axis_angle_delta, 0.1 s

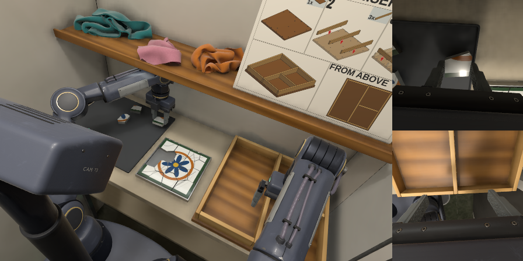R 279 -362 173, 0 0 -100, 0 -100 0, 110. L 554 143 44, 0 0 -100, -7 -100 0, 46. Base. Camera -87 -225 717, 68 21 -70, 41 -91 12

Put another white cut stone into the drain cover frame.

right position: 0.0 0.0 0.0; rotation: -0.27 -0.96 -0.03 0.1
left position: -1.5 -0.8 0.2; rotation: 0.00 0.01 -1.00 9.5; gripper: 4.3
